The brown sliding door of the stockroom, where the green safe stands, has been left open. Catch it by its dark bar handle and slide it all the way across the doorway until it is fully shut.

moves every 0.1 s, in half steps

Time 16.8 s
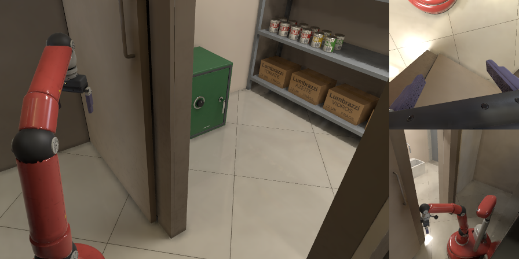C535 R405639480500600500401500515110e410617401

R502498498500500500460
R504496500502500498460
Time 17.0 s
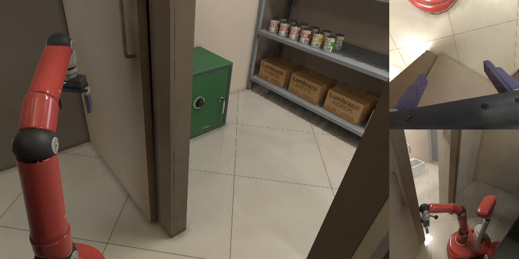C535 R405639480500600500401500515094e410617401

R506492504506502498460
R512486508512504494460
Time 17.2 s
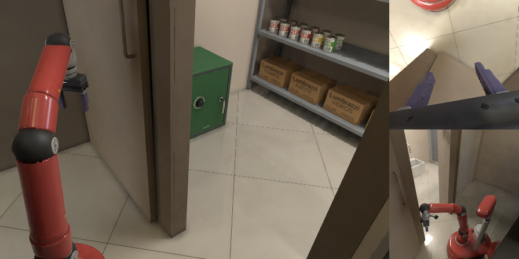C535 R405638481502600503401501516066e410617401

R520478514518508490472
R526470520524510486500
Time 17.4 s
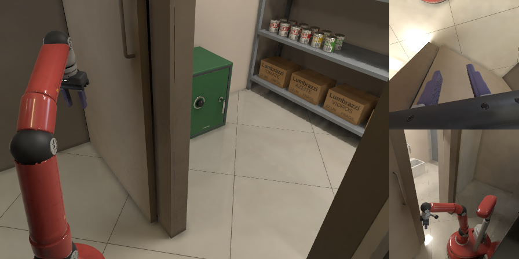C535 R408635483506599510402504519045e410616399

R530464526528512484500
R532462526530512482500
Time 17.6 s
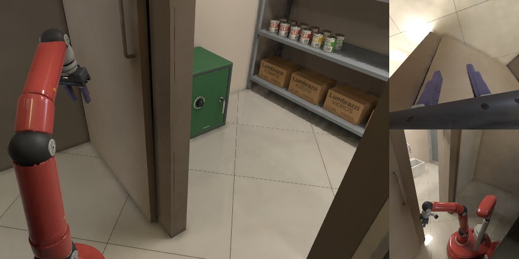C535 R411631486514597520403508524045e410616398

R532462526530512482500
R530462524530512482500
